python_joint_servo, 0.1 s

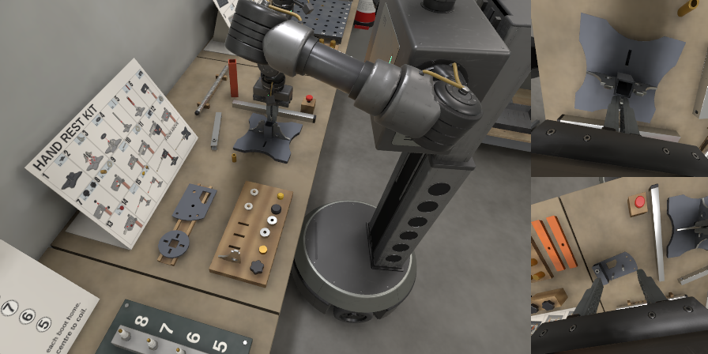R joints 123 48 -111 137 -77 18 -172, 389 -300 189, 0 0 -100, 19 98 1, 60. L joints 104 -14 -113 100 -61 9 -80, 398 -68 59, 0 0 -100, 97 -24 0, 5. Torso joints 705. Base. Camera 351 769 771, 5 -64 -77, -100 -9 1
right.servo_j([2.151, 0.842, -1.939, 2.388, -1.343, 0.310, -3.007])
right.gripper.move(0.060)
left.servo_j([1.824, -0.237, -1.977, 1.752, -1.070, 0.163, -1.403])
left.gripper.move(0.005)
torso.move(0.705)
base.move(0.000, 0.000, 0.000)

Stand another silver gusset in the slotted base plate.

left.servo_j([1.819, -0.238, -1.980, 1.749, -1.069, 0.159, -1.405])
left.gripper.move(0.000)
